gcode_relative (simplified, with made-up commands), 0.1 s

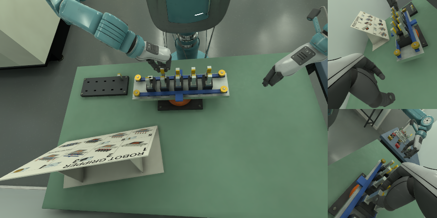R 503 -105 186, 1 0 -100, 0 100 0, 2, tips 16 34 124, 16 58 125, 7 45 63. L 560 264 173, 0 0 -100, -50 86 0, 24, tips 16 -20 124, 15 -74 125, 6 -44 74. Base. Camera 850 -27 678, -36 -13 -92, -2 99 -13

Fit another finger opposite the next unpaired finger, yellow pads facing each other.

T1 G91 G1 X-0.1 Y0.0 Z-2.5 A0.0 B0.0 C0.0 S0.0
T2 G91 G1 X0.0 Y0.0 Z0.0 A0.0 B0.0 C0.0 S24.0
